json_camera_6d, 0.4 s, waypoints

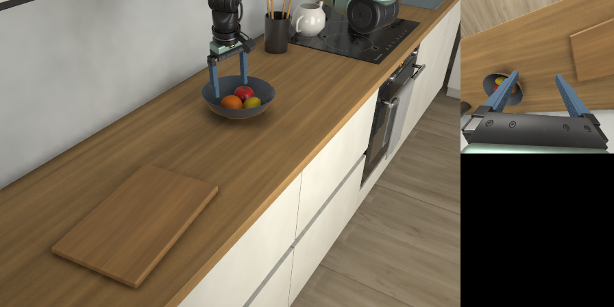R 0 -177 1296, 6 73 68, -80 44 -40, 80. Camera 845, 0 -83 -56
{"arm": {"position": [0.000, -0.177, 1.296], "rotation": [0.594, 0.526, -0.609, -0.802, 0.441, -0.403], "gripper": 0.080}}

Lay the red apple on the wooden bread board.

{"arm": {"position": [0.010, -0.213, 1.441], "rotation": [0.276, 0.747, -0.605, -0.954, 0.292, -0.074], "gripper": 0.080}}
